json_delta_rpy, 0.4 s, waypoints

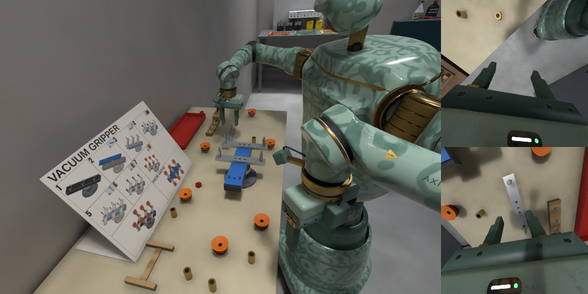R 386 -289 95, 0 0 -100, 88 -48 0, 48. L 361 356 182, 0 -1 -100, -98 -22 0, 74. Base. Camera 545 597 566, -10 -83 -55, -98 17 -7

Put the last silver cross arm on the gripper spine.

{"right": {"position": {"x": 3.5, "y": -8.7, "z": -11.7}, "rotation": {"roll": -0.2, "pitch": 0.0, "yaw": 4.6}}, "left": {"position": {"x": 0.0, "y": 0.1, "z": -0.1}}, "base": {"forward": 0.1, "left": -0.1, "turn_left": 0.0}}
